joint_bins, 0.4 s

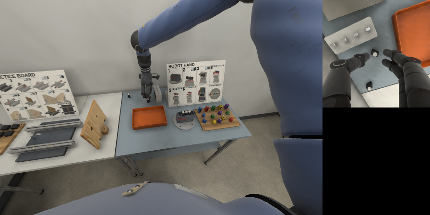R joints 117 0 -123 94 -57 28 11, 716 154 84, -7 -3 -100, -99 12 6, 33, tips 0 -29 177, 15 27 178, -15 27 178. Torso joints 579. Base. Camera 135 7 612, 65 6 -75, 9 -100 0

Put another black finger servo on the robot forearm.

126 125 127 125 127 127 128 55 128 128 128 128 128 128 128 128 128 128 128 128 128
